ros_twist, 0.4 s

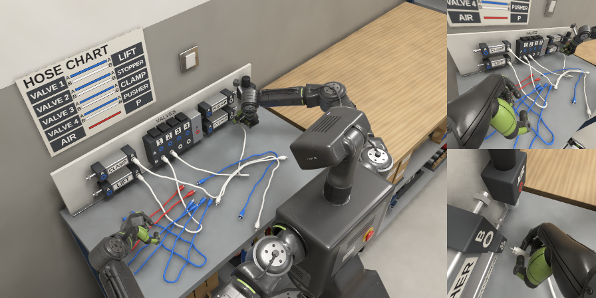R 656 -254 41, 45 38 -81, 0 -91 -42, 2, tips 18 34 106, 19 58 108, 6 45 63, -10 43 56, -22 41 51. L 362 341 182, -17 -65 -74, -97 26 -1, 14, tips 17 -26 107, 17 -68 108, 7 -44 74, -10 -41 66, -21 -39 60. Base. Camera -284 616 1147, 55 -46 -70, -67 -74 -4

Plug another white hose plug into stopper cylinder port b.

right_twist: {linear: {x: 0.013, y: -0.004, z: -0.007}, angular: {x: 0.00, y: 0.14, z: 0.13}}
right_gripper: {position: 0.000}
right_thumb: {thumb_x: 0.000, thumb_y: 0.000, thumb_z: 0.000}
right_index: {index_x: 0.000, index_y: 0.000, index_z: 0.000}
right_middle: {middle_x: 0.000, middle_y: 0.000, middle_z: 0.000}
right_ring: {ring_x: 0.000, ring_y: 0.000, ring_z: 0.000}
right_little: {little_x: 0.000, little_y: 0.000, little_z: 0.000}
left_twist: {linear: {x: 0.000, y: 0.000, z: 0.000}, angular: {x: 0.00, y: 0.00, z: 0.00}}
left_gripper: {position: 0.015}
left_thumb: {thumb_x: 0.000, thumb_y: 0.000, thumb_z: 0.000}
left_index: {index_x: 0.000, index_y: 0.000, index_z: 0.000}
left_middle: {middle_x: 0.000, middle_y: 0.000, middle_z: 0.000}
left_ring: {ring_x: 0.000, ring_y: 0.000, ring_z: 0.000}
left_little: {little_x: 0.000, little_y: 0.000, little_z: 0.000}
cmd_vel: {linear: {x: 0.000, y: 0.000}, angular: {z: 0.000}}
